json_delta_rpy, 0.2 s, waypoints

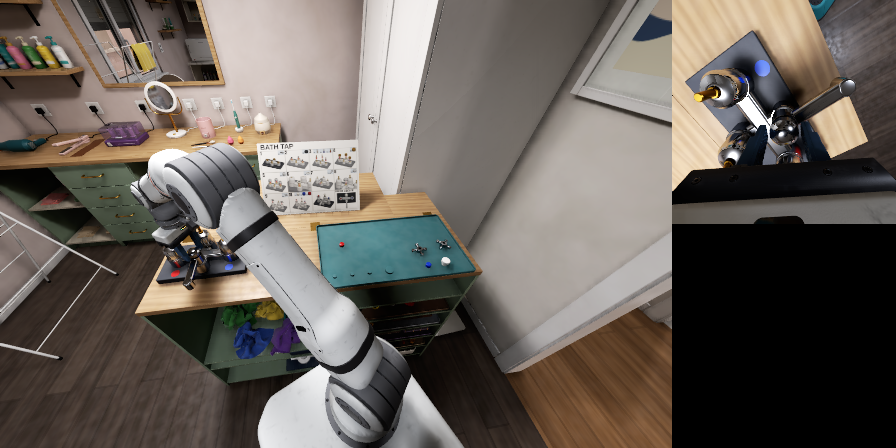R 627 252 111, -1 0 -100, -66 75 0, 43. Base. Head -31 43. Camera -5 107 657, 63 -38 -68, -51 -86 0

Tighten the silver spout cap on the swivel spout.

{"arm": {"position": {"x": -0.7, "y": 0.6, "z": -0.3}, "rotation": {"roll": 0.0, "pitch": 0.0, "yaw": 24.0}}, "base": {"forward": -0.1, "left": 0.0, "turn_left": 0.0}, "head": {"pan": 0.1, "tilt": 0.0}}
